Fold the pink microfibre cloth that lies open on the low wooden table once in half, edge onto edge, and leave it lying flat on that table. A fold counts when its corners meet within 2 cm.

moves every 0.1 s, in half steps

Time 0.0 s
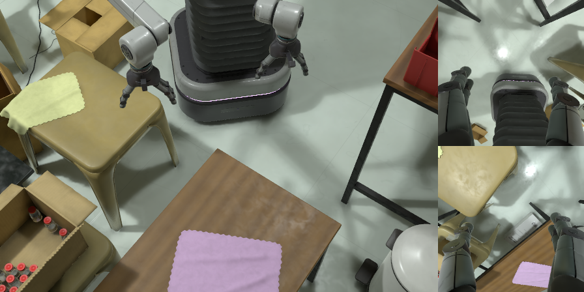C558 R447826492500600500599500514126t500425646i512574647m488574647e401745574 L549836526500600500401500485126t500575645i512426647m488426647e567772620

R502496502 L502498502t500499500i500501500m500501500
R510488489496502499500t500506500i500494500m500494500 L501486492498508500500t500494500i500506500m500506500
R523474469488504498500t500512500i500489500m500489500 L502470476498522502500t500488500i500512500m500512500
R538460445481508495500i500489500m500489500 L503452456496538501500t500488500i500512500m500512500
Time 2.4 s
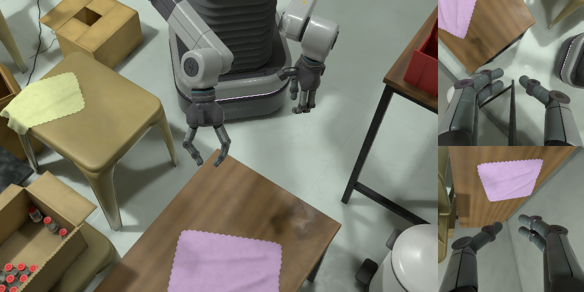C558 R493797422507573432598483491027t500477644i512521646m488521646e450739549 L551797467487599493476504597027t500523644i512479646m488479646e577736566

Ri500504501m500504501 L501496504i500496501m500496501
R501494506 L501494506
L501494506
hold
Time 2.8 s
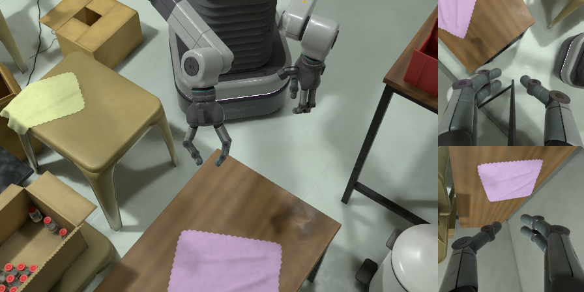C558 R493796423506573432598483491032t500475645i512524647m488524647e449739549 L551797467487599493476504597031t500525645i512476647m488476647e577737567

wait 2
R499498504 L501500504
R499510504e507510495 L501510504e495510495
R499524504e505530495 L501524504e495530493
R499538504502500500500e501552494 L499536504e495550493
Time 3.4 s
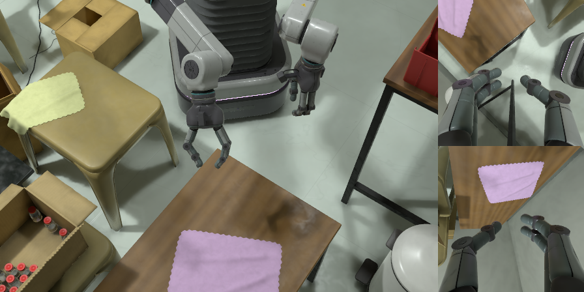C558 R493801423507573432598483491032t500475645i512524647m488524647e449742549 L551801468486599493476504597031t500525645i512476647m488476647e577740567

R500544502e499560494 L500542502502502500500e495560493
R500552502e501566494 L500552502e495564493
R502552502500500500500e499564494 L500552502e497566493
R501548504e497564491 L499548504e497566493
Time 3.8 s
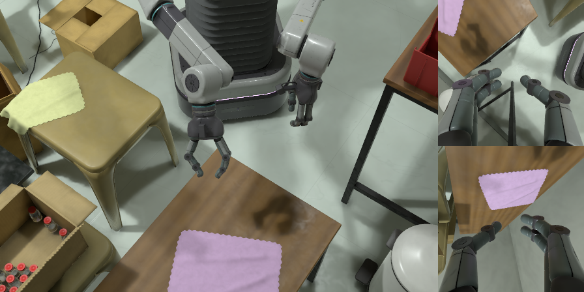C558 R493813423506574433598483491032t500475645i512524647m488524647e447756549 L551813467486599494477503597031t500525645i512476647m488476647e576755566

R501538504e493562491 L499538504e499564494
R499538504e493564491 L499538504e499564492
R500538502e495562491 L500540502e500564490
R502538502500500500500e496562489 L500540502e500562490
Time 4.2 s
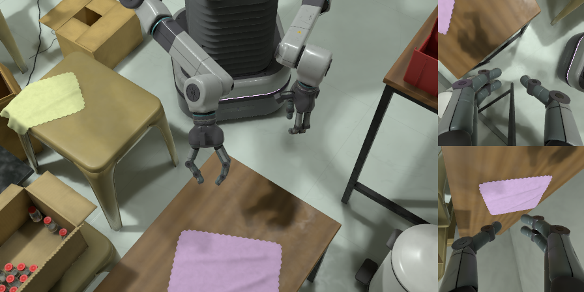C558 R493823423506574433598483491032t500475645i512524647m488524647e445771548 L551822468486599494476503597031t500525645i512476647m488476647e577770566

R500538502e496562489 L502538502e500562490
R500536502e496562489 L502536502e500562490
R500538502e496562489 L500538502e500564490
R500536500e496564489 L500538502e498564489
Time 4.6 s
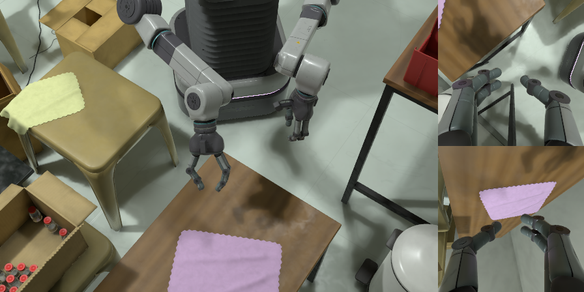C558 R493830423506574433598483491032t500475645i512524647m488524647e442784546 L551830468486599494476503597031t500525645i512476647m488476647e577785565

R500538502e496566489 L500540502e498566489
R502536502e496566489 L500538502e498566488
R500532502e496564487 L502532502e498564488
R500532502e496564487 L500532502e496564487
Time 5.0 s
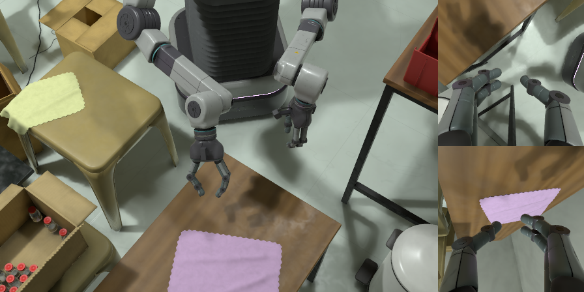C558 R492840423506574433598483491032t500475645i512524647m488524647e440799545 L551839468486599494477503597031t500525645i512476647m488476647e577800564

R500534502e498566488 L500536502e494566487
R502532500e498566488 L500534500e494566487
R500528500e498566488 L502528500e492566485
R500520500498500500500e496566485 L502520500e492564485
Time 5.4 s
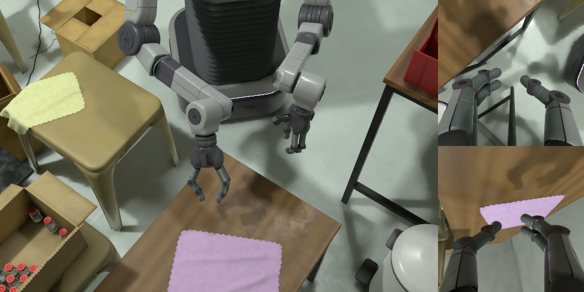C558 R493847423507574433598483491032t500475645i512524647m488524647e438813543 L551847467486599494476503597031t500525645i512476647m488476647e576815562

Re498552488 L500510500498500500500e490550486
R500494500 L500498502e491524490
R502484500498500502500 L500488500
hold
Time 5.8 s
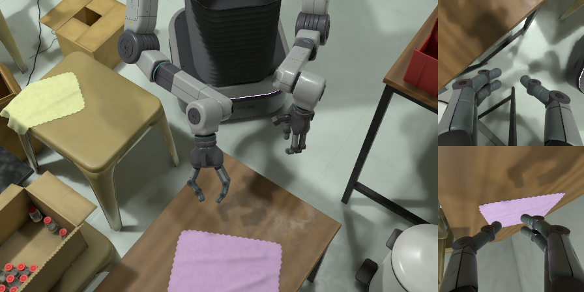C558 R493845423506573432598483491032t500475645i512524647m488524647e437820542 L551846467486599492476504597031t500525645i512476647m488476647e574822560

R501506504500500500500
L502506502
R502504498
R512510476
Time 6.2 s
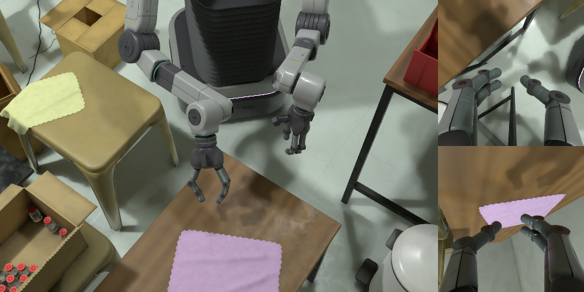C558 R493847422507573432598483491032t500475645i512524647m488524647e438820542 L551847467486599493476504597031t500525645i512476647m488476647e574821561

R527524448502500500500
R536538431
R539544427
R534552431500500500500
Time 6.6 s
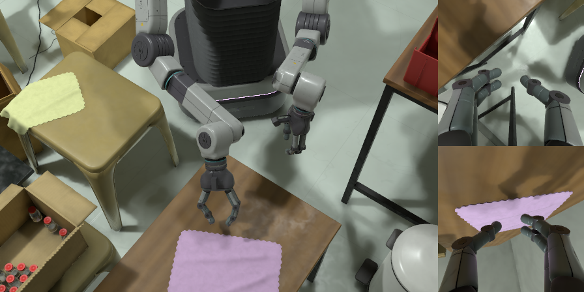C558 R500856407506574433598483491032t500475645i512524647m488524647e449814533 L551847467486599493476504597031t500525645i512476647m488476647e574821561

R531556438502500500500
R524550455
R515534474
R504518490
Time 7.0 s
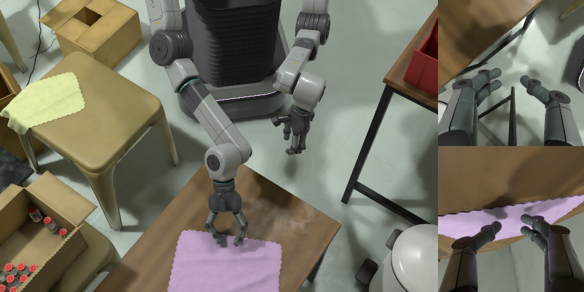C558 R504866398506575434598483490032t500475645i512524647m488524647e464804525 L551847467486599493476504597031t500525645i512476647m488476647e574821561

R500504498
hold
L500498502
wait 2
R499496506
R499496508
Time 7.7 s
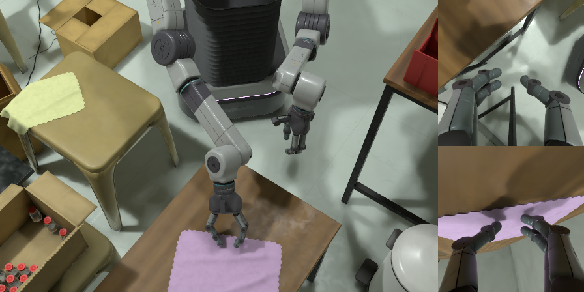C558 R505866398506574434598483490032t500475645i512524647m488524647e466803525 L551847467486599493476504597031t500525645i512476647m488476647e574821561

hold
hold
hold
hold
R499500504
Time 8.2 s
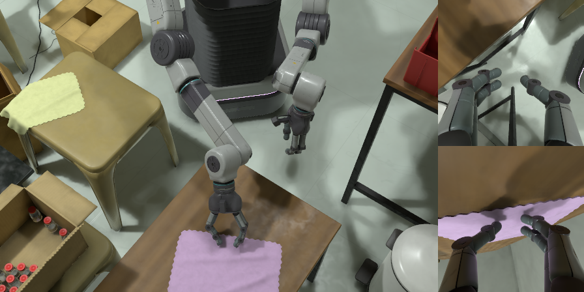C558 R505866398506574434598483490032t500475645i512524647m488524647e465804525 L551847467486599493476504597031t500525645i512476647m488476647e574821561

R499506504500500498500
R499506504
R499506506
R499494506
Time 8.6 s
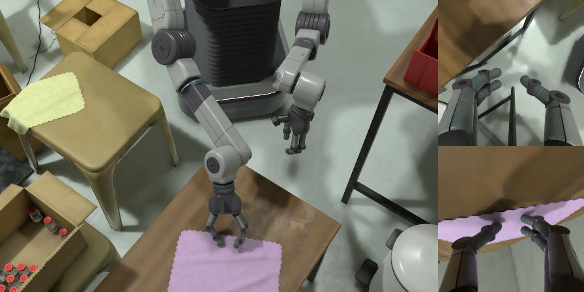C558 R505867398507574433598483490031t500476645i512524647m488524647e466803525 L551847467486599493476504597031t500525645i512476647m488476647e574821561

R499494506500500500500t500499501
hold
hold
hold
hold
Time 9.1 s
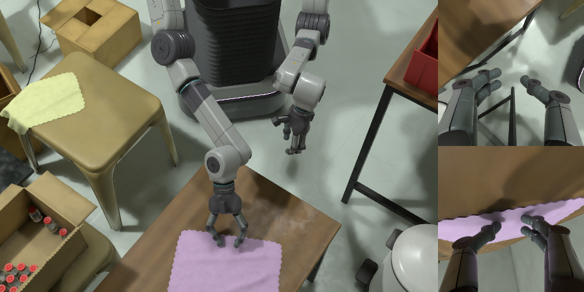C558 R505867398507574433598483490032t500475646i512524647m488524647e466804525 L551847467486599493476504597031t500525645i512476647m488476647e574821561

R499498518502496500500
R500502535502494500500
R501502553506490501500
R501500569510486502500t500499500
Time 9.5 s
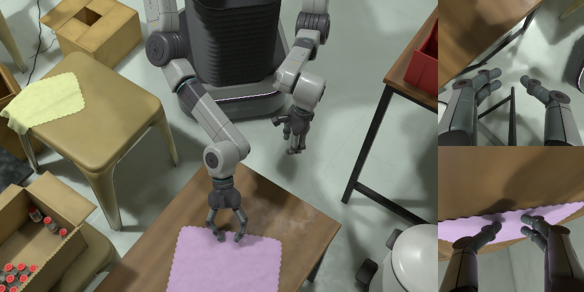C558 R505867404509576435598484494032t500476646i512524647m488524647e460809529 L551847467486599493476504597031t500525645i512476647m488476647e574821561

R501500581514484500500
R499500589516482501500
R497500589520482503500
R495500590521482506500
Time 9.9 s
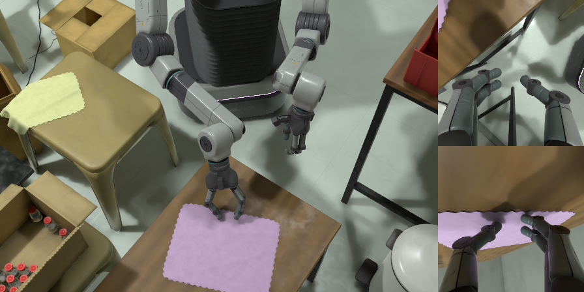C558 R504867422515582445599485505032t500476645i512524647m488524647e448818537 L551847467486599493476504597031t500525645i512476647m488476647e574821561

R493500590521482506500t500498500
R491500590523484506500
R489500587523484506500
R488500583523486508500
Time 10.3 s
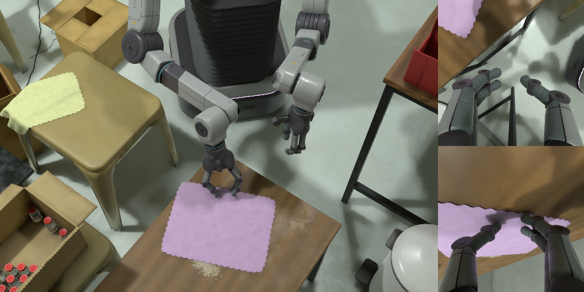C558 R503867440517590460598488515032t500475645i512524647m488524647e439821543 L551847467486599493476504597031t500525645i512476647m488476647e574821561

R487500577521488508500
R486500569519488507500
R489500555517490507500
R491500541513494504500
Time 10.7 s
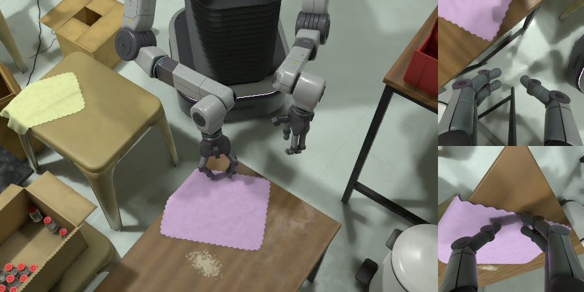C558 R500867453515595471597491521033t500475645i512524647m488524647e434823547 L551847467486599493476504597031t500525645i512476647m488476647e574821561

R496500524
hold
R502500502502500500500t500499501
hold
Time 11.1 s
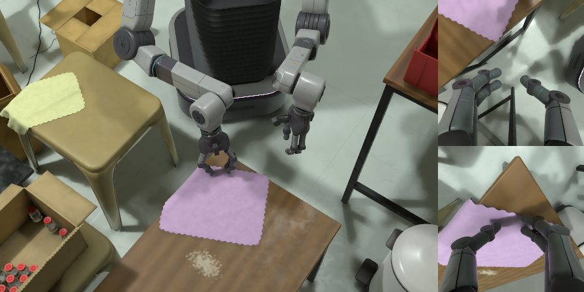C558 R499868457514596476597492523033t500475645i512524647m488524647e433823548 L551847467486599493476504597031t500525645i512476647m488476647e574821561

L498496498
R500502502500500500500 L489500480494506499500
L476504460488512498500
L464510439483516495500
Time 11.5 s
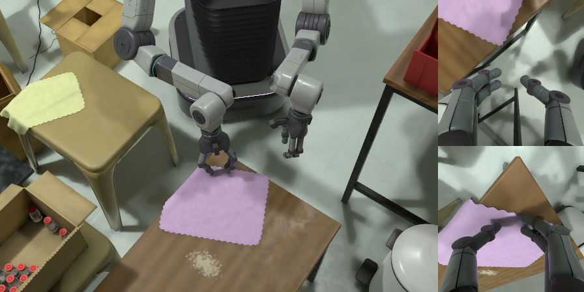C558 R499867457514596476597492523032t500475646i512524647m488524647e433823547 L550848464487599491479506598032t500525645i512476647m488476647e574820558

L452514423479520494500
L447518418477520494500
L447522420476522496500
L444526424474522496500
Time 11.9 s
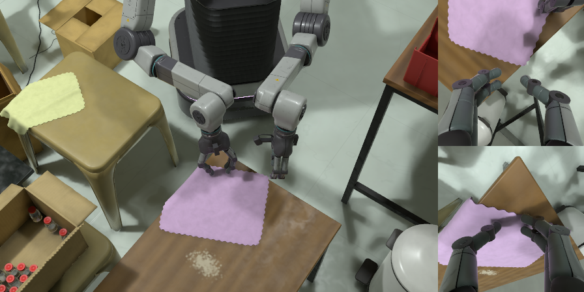C558 R499867457513596476597492523032t500475646i512524647m488524647e433823547 L538852446489597477495522597032t500525645i512476647m488476647e571812550

L443528428474522496500
L446530438477520494500
L450532447478518496500
L462528463484514497500
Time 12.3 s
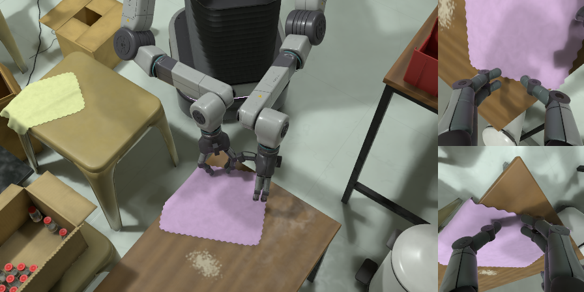C558 R499867457513596476597492523032t500475646i512524647m488524647e433823547 L527859431488593464511537592032t500525645i512476647m488476647e564804544

L473520477488510498500
L484508489
hold
hold
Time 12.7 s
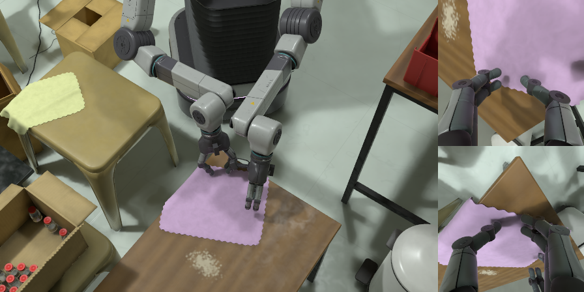C558 R499867457514596476597492523032t500475646i512524647m488524647e433823547 L523862428488591460515541590032t500525645i512476647m488476647e561800542

hold
L501498504498500500500
L501502504496502501500
L500506502496502501500
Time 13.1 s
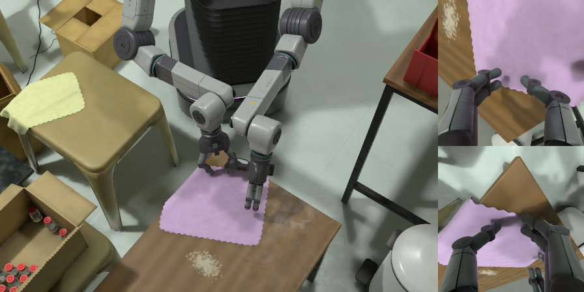C558 R499867457514596476597492523032t500475646i512524647m488524647e433823547 L523863428487590459516543589032t500525645i512476647m488476647e561801543

L500508502
L500506502
L501506504
L502506502
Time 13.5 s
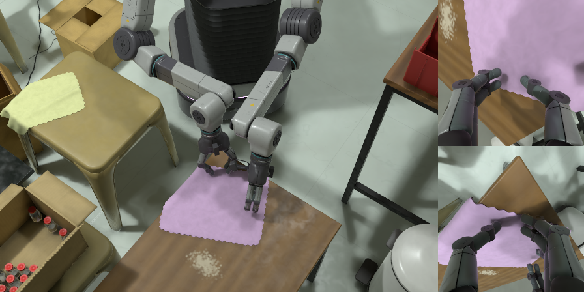C558 R499867457514596476597492523032t500475646i512524647m488524647e433823547 L523865427487590458516544589032t500525645i512476647m488476647e561801543

L502506502
Rt500498500 L501508504
R502498500500500500500 L501496504t500502501
hold
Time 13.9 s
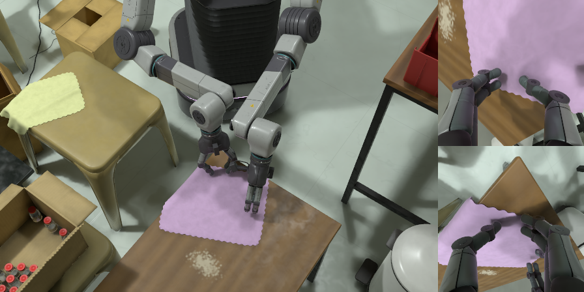C558 R499868457514596476597492523032t500475645i512524647m488524647e433823547 L523866427487590458516544589030t500523645i512476647m488476647e560800543

Lt500504501
Lt500503501
Lt500503501
Rt500499501 Lt500503501
R502500502500498500500 L503498507502498500500
R500500502500490500500 L510498512510492502500t500503501
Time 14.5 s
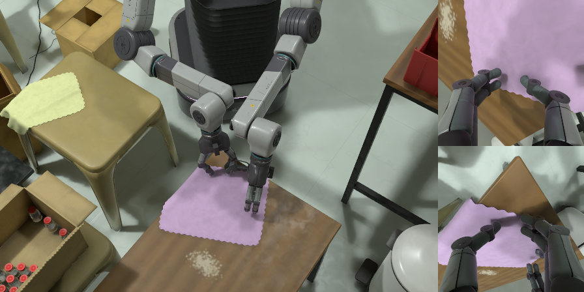C558 R499867457514596476597492523033t500474646i512524647m488524647e433823547 L523865427487590458515543589031t500524645i512476647m488476647e560800543

R499500504500482500500 L517500519517486505500
R497500506500478498500 L520502526521482506500
R497500508500476498500 L522502528523480506500t500504501
R497500508500474500500 L521502530525478508500t500504501
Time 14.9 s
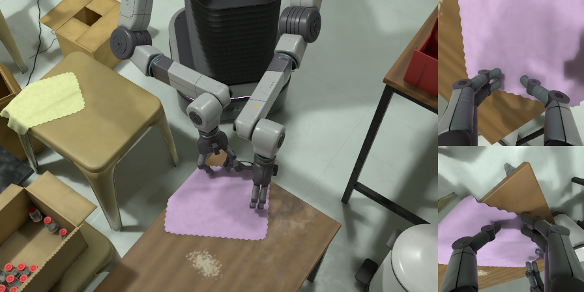C558 R498867458517596478593492537032t500475646i512524647m488524647e430822547 L526866431488595470503531595031t500524645i512476647m488476647e560798541

R497500508500474500500 L521504532525478508500
R497500508500476500500 L519504532523480510500
R497500508500478500500 L517502529519482509500
R497500506502482500500 L514502525515486507500
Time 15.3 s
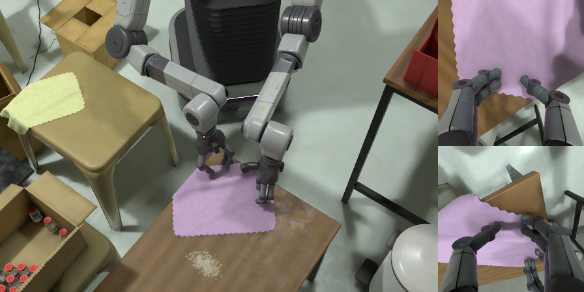C558 R498867459520596481586492551032t500475646i512524647m488524647e427820546 L529867436485597482489516598031t500524645i512476647m488476647e561796540

R497500504502488500500 L511500520511490506500t500504501
L506500513
R500500502500498500500 L505498509502498500500
hold
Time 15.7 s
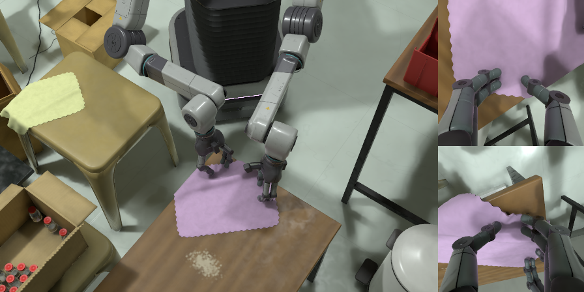C558 R498867459521596483582492557032t500476646i512524647m488524647e426819546 L531867439483598488482509598033t500526646i512476647m488476647e561797540

L501498504
Rt500497500
hold
R500496502500498500500
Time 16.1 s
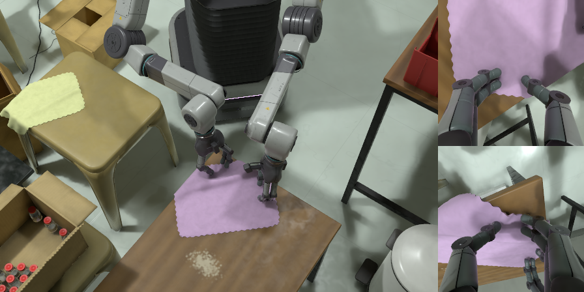C558 R498868459521596483582492557032t500475645i512524647m488524647e426819546 L531867439483598488482509598033t500526646i512476647m488476647e561796540

R496482499500494500500
R488470488501482504500 Lt500502500
R475464469502460511500t500501500
R462470451501440516500
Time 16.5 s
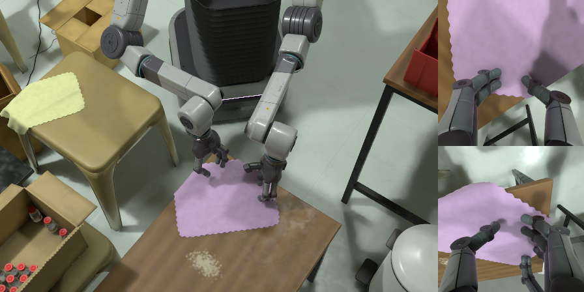C558 R493863455519597488569495573034t500473645i512524647m488524647e425816541 L531867439483598488482509598033t500526645i512476647m488476647e561796540

R449480439503430519500t500502500 Lt500501500
R444488434503426521500
R443496432503426521500
R449506439503430519500
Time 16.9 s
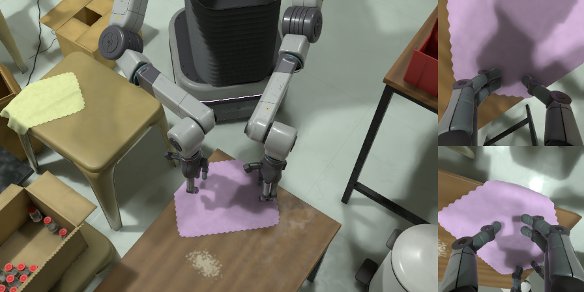C558 R483862443510599497528500596032t500475645i512524647m488524647e428804528 L531867439483598488482509598033t500526645i512476647m488476647e561797540

R459512453501440516500 Lt500500501
R469514466500452514500
R481512481498470510500
R491508490499484506500
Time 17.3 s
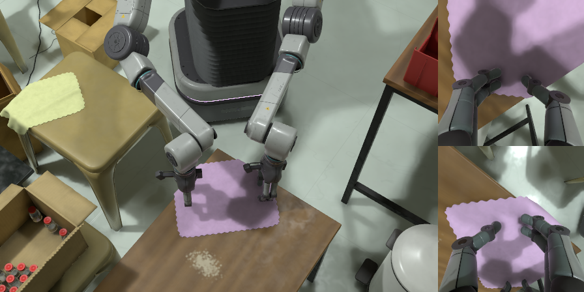C558 R476865434501600500492500600032t500475645i512524647m488524647e433797522 L531867439483598488482509598033t500526646i512476647m488476647e561797540

R496504497
R500498500500498500500
R502496502
Lt500499500
hold
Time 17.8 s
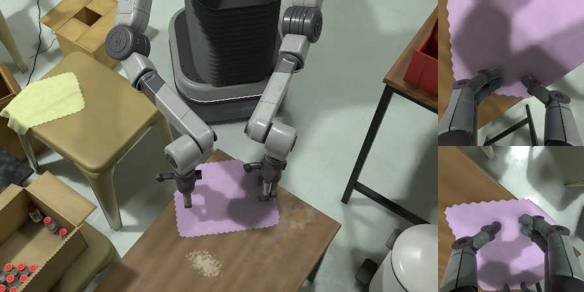C558 R475866434500600500491500600032t500475645i512524647m488524647e434797521 L531867439483598488482509598032t500525646i512476647m488476647e561797540

hold
R504498501
hold
hold
hold
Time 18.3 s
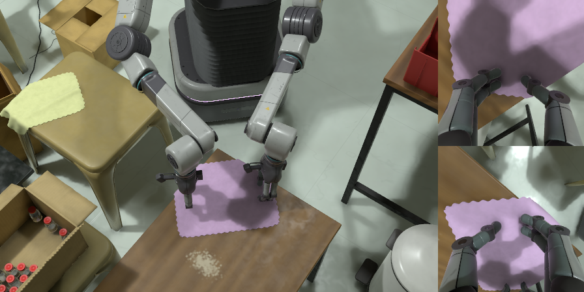C558 R476866434500600500491500600032t500475645i512524647m488524647e435797521 L531867439483598488482509598032t500525646i512476647m488476647e561797540

R498498502
R496502499500498502500
R494504499498496502500 L501500504
R498502500
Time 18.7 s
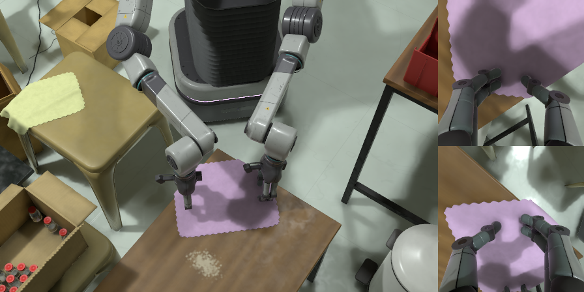C558 R475867433500600500489500599032t500475645i512524647m488524647e435797521 L531867439483598488482509598032t500525646i512476647m488476647e561797540

R498504502
R502504502
R502502502 Lt500500499
R502502502
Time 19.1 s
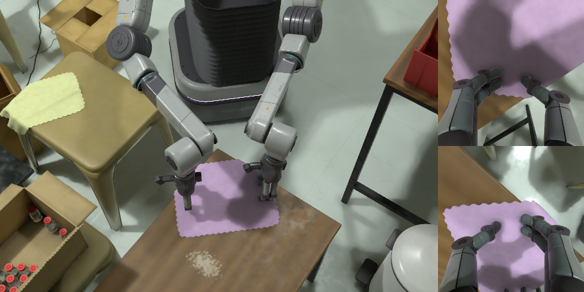C558 R475868433500600499489501599032t500475645i512524647m488524647e435797521 L531867439483598488482508598032t500525646i512476647m488476647e561796540

Rt500504500i500496500m500496500 Lt500495500i500504500m500504500
R499502504t500505500i500495500m500495500 Lt500496501i500505500m500505500
Li500505500m500505500
Rt500505500i500495500m500495500 Lt500496500i500505500m500505500
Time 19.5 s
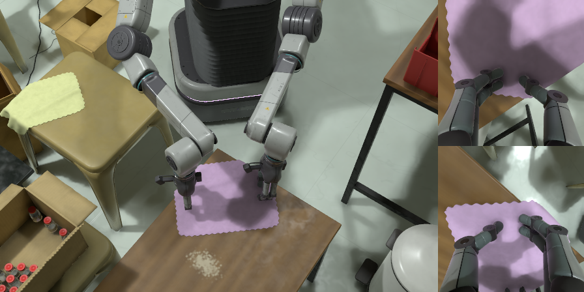C558 R475868433500600499489500599025t500479645i512520646m488520646e435797521 L531868439483598488482509598024t500521645i512480647m488480647e561796540

Rt500505500i500496500m500496500 Lt500495500i500505500m500505500
Rt500505500i500496500m500496500 Lt500495500i500505500m500505500
Rt500505500i500496500m500496500 Lt500496500i500505500m500505500
Rt500505500i500496500m500496500 Lt500496500i500505500m500505500
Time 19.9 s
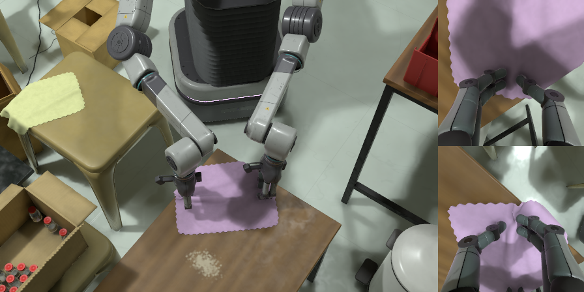C558 R475868433500600499489501599015t500484645i512516646m488516646e435797521 L531868439483598488482509598014t500516645i512485647m488485647e561796540

R499504504t500505500i500496500m500496500 Lt500496500i500505500m500505500
R499502504t500505500i500496500m500496500 L502500502t500496500i500505500m500505500
Rt500504500i500496500m500496500 Lt500496500i500505500m500505500
Rt500504500 Lt500496500i500505500m500505500
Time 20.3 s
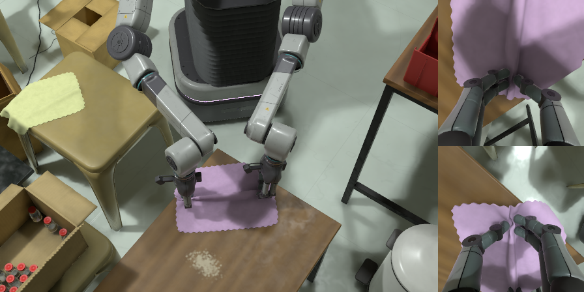C558 R475868433500600499489501599005t500490645i512512646m488512646e435797521 L531868439483598488482509598004t500512645i512491647m488490646e561796539

Rt500504500i500496500m500496500 Lt500496500i500505500m500505500
R499504504t500504500 Lt500496500i500505500m500505500
Rt500504500i500496500m500496500 L503502507t500496500i500506500m500505500
R499502504t500505500i500496500m500496500 Lt500495500m500505500
